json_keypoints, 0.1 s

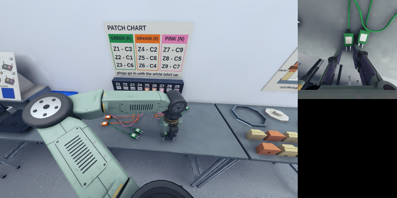R 537 18 877, 0 0 -100, 53 -85 0, 33. Base. Camera 238 26 1359, 75 23 -62, 30 -95 0
{"arm": {"points": [536.5, 18.2, 996.7, 522.6, 40.7, 876.7, 550.7, -4.3, 876.7]}, "base": [0.0, 0.0, 0.000]}

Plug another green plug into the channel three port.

{"arm": {"points": [536.0, 18.6, 990.7, 522.6, 40.7, 870.6, 550.8, -4.3, 870.9]}}
